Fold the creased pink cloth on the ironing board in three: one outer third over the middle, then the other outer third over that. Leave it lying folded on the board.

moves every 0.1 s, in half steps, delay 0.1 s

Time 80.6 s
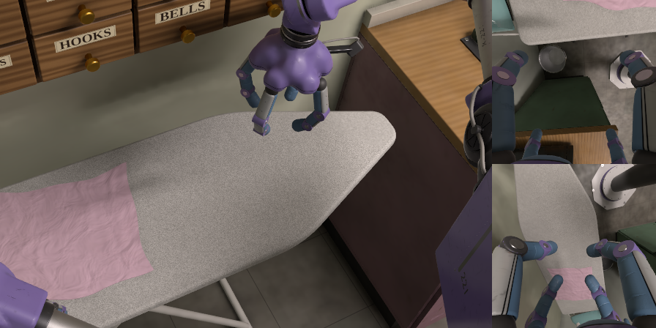C554 R533735448493600497449494414074t500450679i543500679m500543679r457500679 L439761335500600500539500592195t500610679i610500679m500390679r390500679

R474522495494512505500t500503499i491500498m500491498r509500498
R469522495493516510500t500503500i498500500m500498500r502500500
R465526494490516510500t500506498i492500497m500492497r508500497
R464528491491518508500t500514495i483500493m500483493r517500493
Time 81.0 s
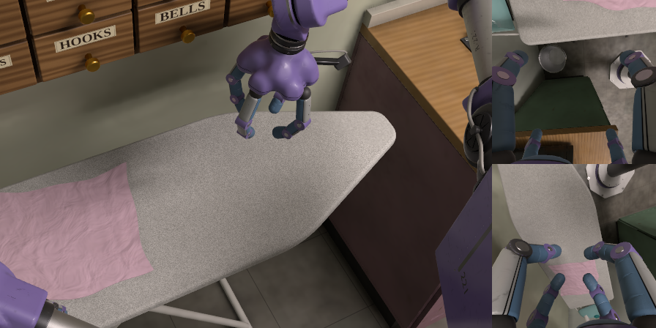C554 R527740447488599493441487421060t500458678i537500678m500537678r463500678 L439761336500600500539500592195t500610679i610500679m500390679r390500679

R463532490491520508500t500500501i501500500m500501500r499500500
R461534489488520509500t500496502i509500503m500509503r491500503
R459534488487522508500t500494503
R459534485487524508500i506500502m500506502r494500502
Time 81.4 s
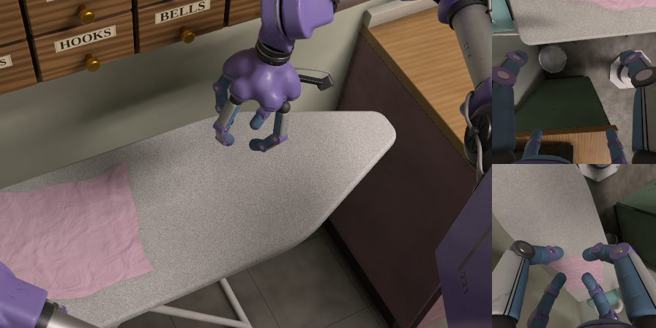C554 R519747445481597487431477432056t500461678i536500678m500536678r464500678 L439761336500600500539500592195t500610679i610500679m500390679r390500679

R457536484486524509500
R459538482485524507500
R459538482485526507500
R458540479484528505500
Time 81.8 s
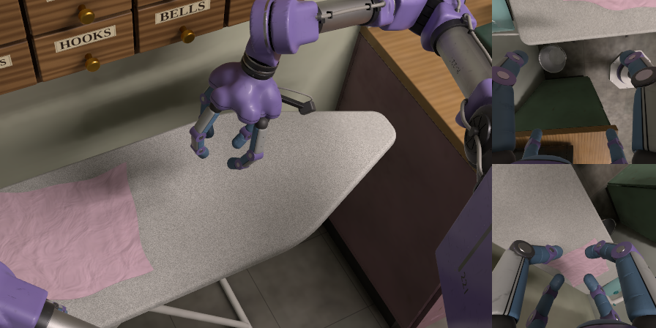C554 R510755441473594480421467448060t500460679i540500679m500540679r460500679 L439761336500600500539500592195t500610679i610500679m500390679r390500679

R463542480484528505500
R464540481484528505500
R467540481484528505500
R468540479482528504500
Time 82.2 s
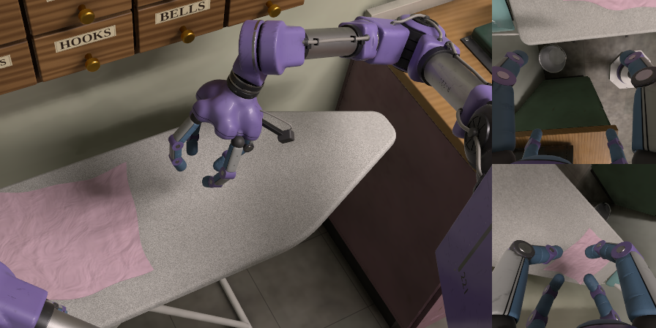C554 R501764437465590475414459471060t500460679i540500679m500540679r460500679 L439761336500600500539500592195t500610679i610500679m500390679r390500679

R469540478483528503500
R471536479483528503500
R474536478484528501500
R478536479484526501500
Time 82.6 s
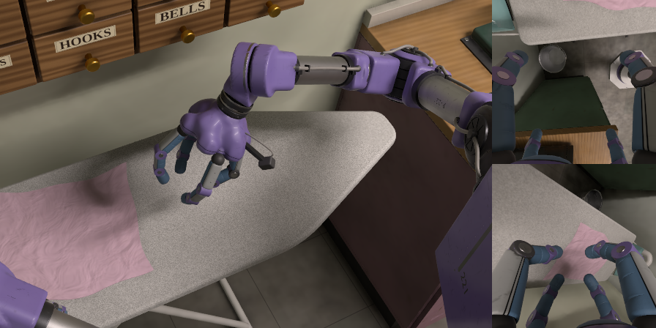C554 R494772433458586472411455495060t500460679i540500679m500540679r460500679 L439761335500600500539500592195t500610679i610500679m500390679r390500679

R478534479484524501500
R481532481486522499500
R484530481486522499500
R486528482486522499500
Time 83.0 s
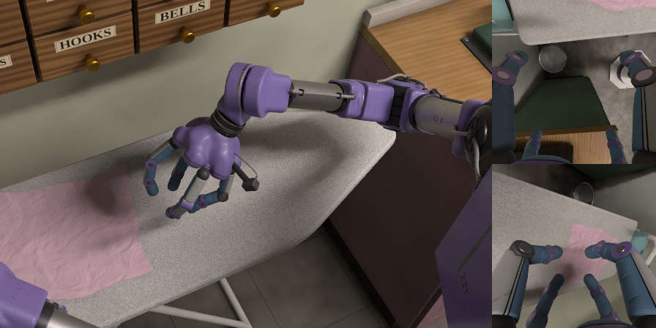C554 R490779428454583470411456516060t500460679i540500679m500540679r460500679 L439761336500600500539500592195t500610679i610500679m500390679r390500679

R487526483488518499500
R489522485490516500500
R492520487491516498500
R494518488491514498500
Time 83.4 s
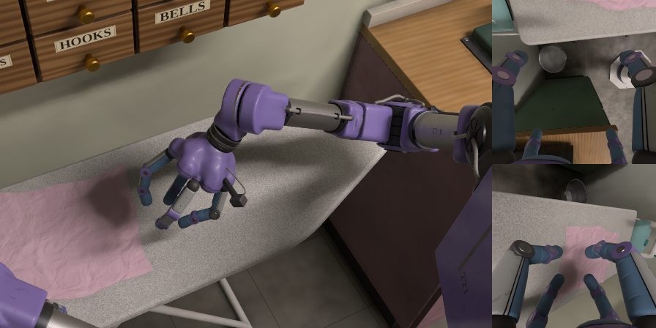C554 R487784425450581469415459532060t500460679i540500679m500540679r460500679 L439761335500600500539500592195t500610679i610500679m500390679r390500679

R494516491493510500500
R495512494496508499500
R496508495496506499500
R498504496497504500500
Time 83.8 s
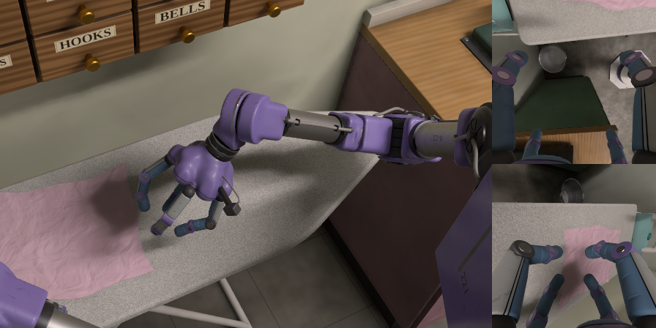C554 R486788423448580469417462541060t500460679i540500679m500540679r460500679 L439761336500600500539500592195t500610679i610500679m500390679r390500679

hold
hold
R498502499
hold
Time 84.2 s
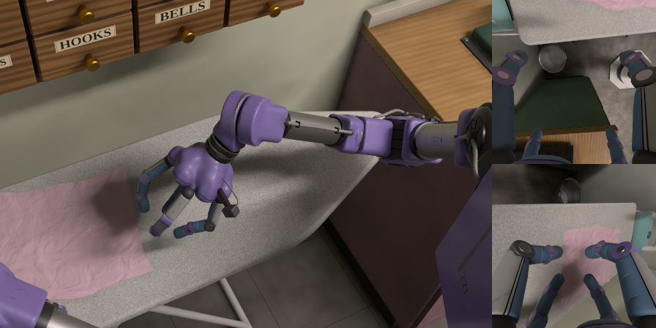C554 R486788423448579469417462542060t500460679i540500679m500540679r460500679 L439761335500600500539500592195t500610679i610500679m500390679r390500679

R500500500
R493500492500502500500
R481506476502506501500
R470508463506508502500
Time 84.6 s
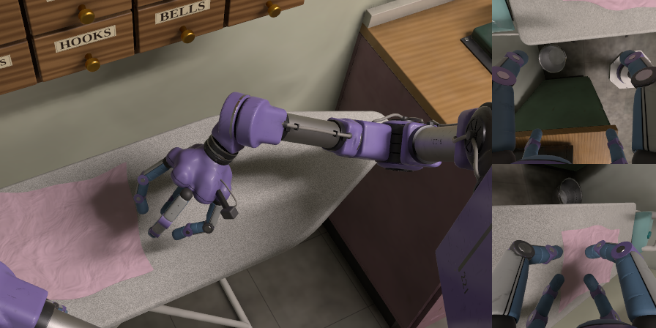C554 R484788421447579469418462543060t500460679i540500679m500540679r460500679 L439761336500600500539500592195t500610679i610500679m500390679r390500679

R466510455508510503500
R461510452506510505500
R462514450506510505500
R471532462505508504500
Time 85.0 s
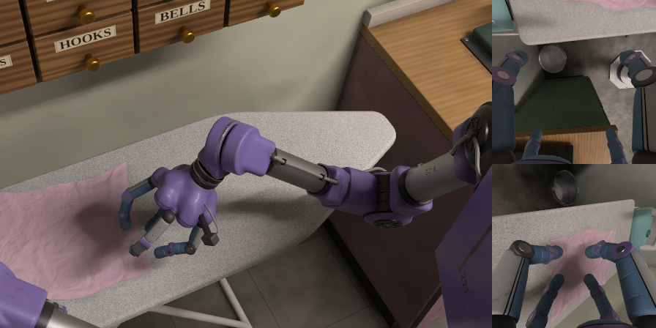C554 R476791412444579476422458546060t500460679i540500679m500540679r460500679 L439761336500600500539500592195t500610679i610500679m500390679r390500679

R483556475503506502500
R493562490
R498550496
R502534501
